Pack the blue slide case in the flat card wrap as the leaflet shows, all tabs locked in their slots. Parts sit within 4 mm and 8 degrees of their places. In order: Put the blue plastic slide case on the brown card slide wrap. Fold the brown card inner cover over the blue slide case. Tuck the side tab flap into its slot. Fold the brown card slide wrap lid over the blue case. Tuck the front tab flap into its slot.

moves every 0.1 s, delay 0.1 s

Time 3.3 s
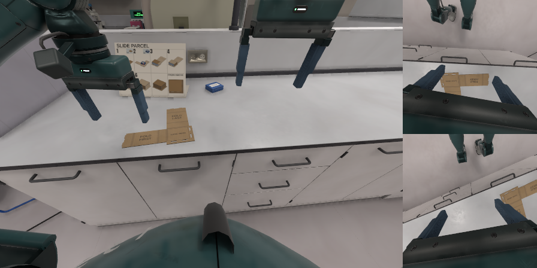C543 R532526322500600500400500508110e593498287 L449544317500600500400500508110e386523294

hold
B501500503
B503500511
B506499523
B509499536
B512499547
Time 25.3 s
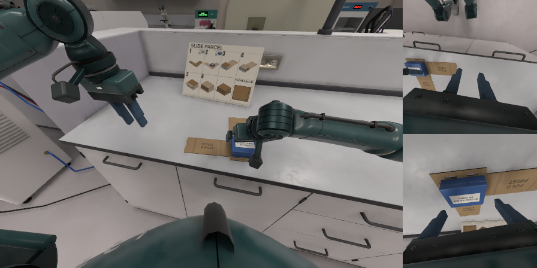C543 R536585338502582557400506495110e608546289 L457557323517598510409512539036e383530289

R488497502494486496500 L508512510505513493500
R487497502494485496500 L508512510506513493500
R485498502494484495500 L508512509506513493500
R485498502494484495500 L508512509506513493500
R484498502493483495500 L508513510505513493500
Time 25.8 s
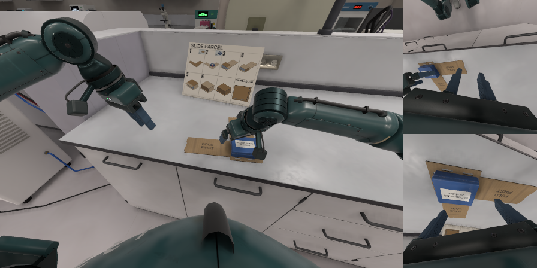C543 R530584339495588548406512468110e604543292 L461563328531594514423517561036e380536287

R483499503493483495500 L508513509505514493500
R483500503493483495500 L508513510506514493500
R484501502494483495500 L508513510506514493500
R484502502494482495500e484493510 L508513510506514493500
R484504502493482495500 L508513510506514493500
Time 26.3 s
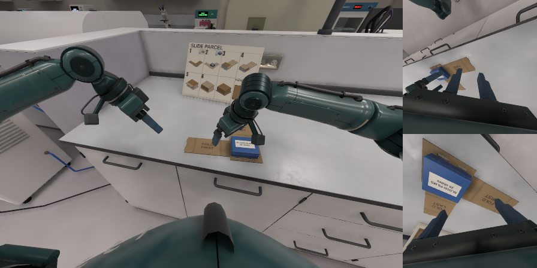C543 R522583340491593535420514442110e598542297 L465569333545589513441518578036e379540286

R483504503493483495500 L507513510506513493500
R483505503493483495500 L507513509506513493500
R483506502494483495500 L507512509505513493500
R484507502494483495500 L507512508505513493500
R485508502494484495500 L507512509505513494500
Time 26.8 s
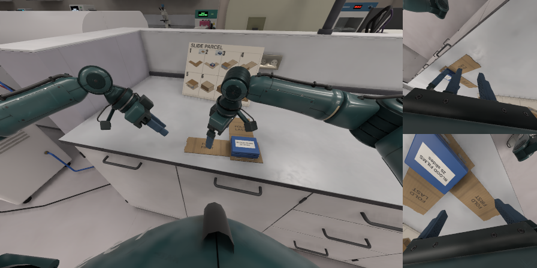C543 R512586341491598519447511416110e585540303 L469576338559580508466515593036e380547286

R487509502494485495500 L508512508506513494500
R488510502494485495500 L507511508505512494500
R489510502495486496500 L506511507505511494500
R490511501495487496500 L506510506504511494500
R492511501496488496500 L506510505504510495500
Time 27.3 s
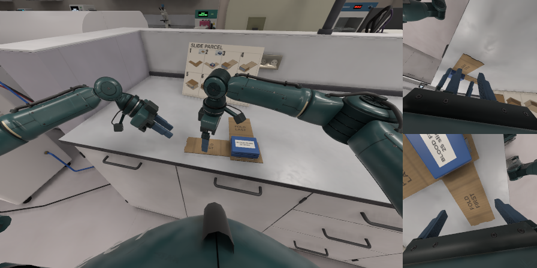C543 R505591342496600507472505404110e575541306 L473582342569573501489509599036e383553289

R494510501496489497500 L505509506504509495500
R495510500496490497500 L504508506504509496500
R496510500498494498500 L504508505504508496500
R497509501 L505507504503507496500
R498508501 L504506504503506497500
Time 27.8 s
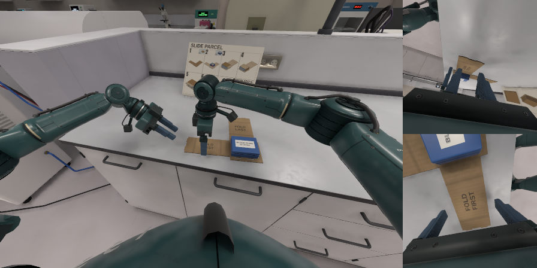C543 R503596343500600500488500401110e569544307 L475587345574567494506502600036e387558291

R499507500 L504504504502505497500
R500505500 L502502502501503498500
hold
hold
hold
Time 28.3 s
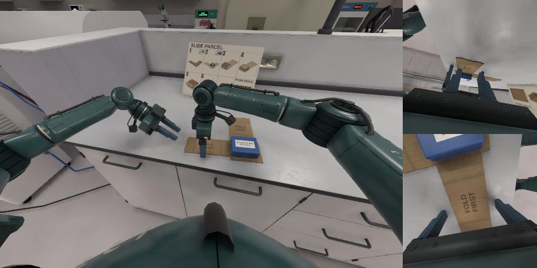C543 R502599343500600500488501401110e569545307 L476588346576564491512500599036e388559292

R500500500
R500502500
R500504500
R500504500
hold
R499502500
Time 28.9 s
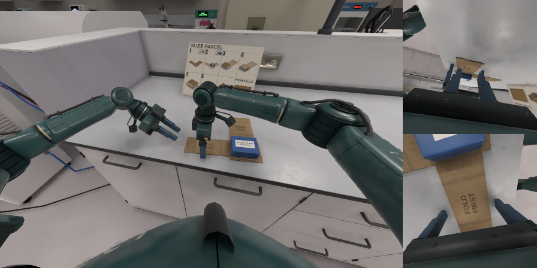C543 R502600343500600501488501401110e569545307 L476588346576564491512500599036e388559292

hold
R500502500
R500500500
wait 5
R500500500500500500497
hold
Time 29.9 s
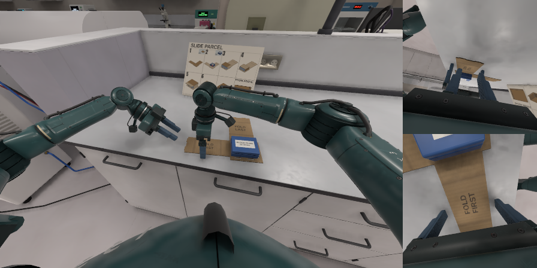C543 R502600343500600500488500401107e569546307 L476588346576564491512500599036e388559292

R500500500500500500497
hold
R500500500500500500497
hold
R500500500500500500497
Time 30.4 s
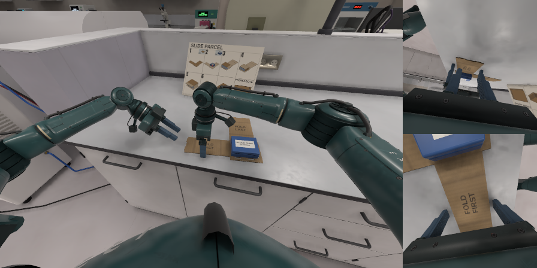C543 R502600343500600500488500401101e569546307 L476588346576564491512500599036e388559292

hold
R500500500500500500497
hold
R500500500500500500497
hold
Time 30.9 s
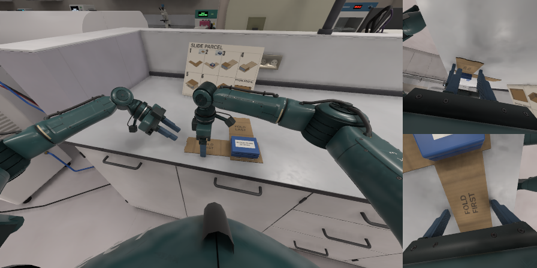C543 R502600343500600500488500401092e569546307 L476588346576564491512500599036e388559292

R500500500500500500497
hold
R500500500500500500497
hold
R500500500500500500497
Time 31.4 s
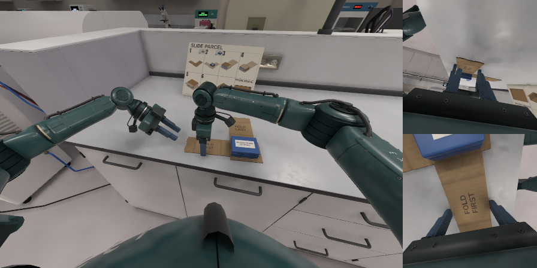C543 R502600343500600500488500401086e569546307 L476588346576564491512500599036e388559292

hold
R500500500500500500497
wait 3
R500498500500500503500
R500496500500500505500
R500494500501500507500
R500493499501500508500
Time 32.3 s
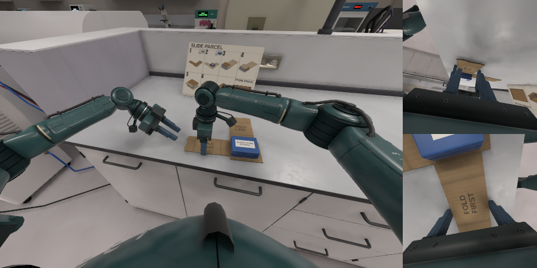C543 R502599343497600501488500401083e570546307 L477588346576564491512500599036e388559292

R501491499501500509500
R501490499501500510500
R502490500501500512500
R503489500501500513500
R503489500501500513500
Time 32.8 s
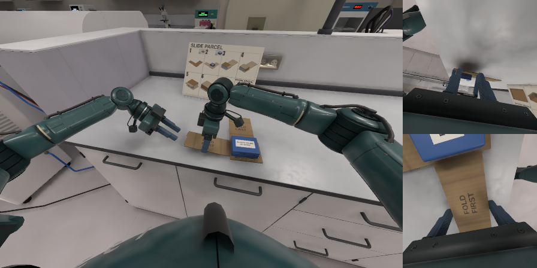C543 R503594343477597503488500401083e582549304 L476588346576564491512500599036e388559292

R503489500502500513500
R504489500502500513500
R505489499502500514500 L501500500
R505489499501500514500 L507500499
R506490499501500514500 L515499498
